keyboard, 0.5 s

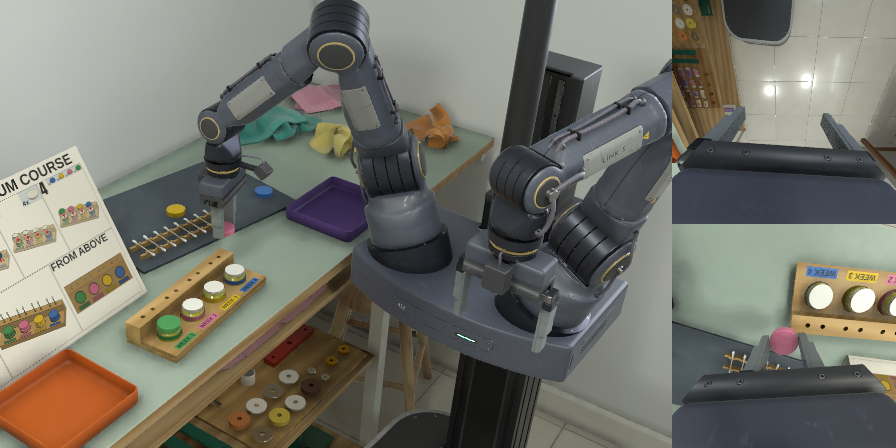R -172 885 1431, 0 100 0, -32 1 -95, 41. L 259 713 932, 0 100 0, 79 0 -61, 110. Base. Camera 977, 3 52 85, 100 -5 0

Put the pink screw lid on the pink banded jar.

R> a19 r12 s119 q16 x10
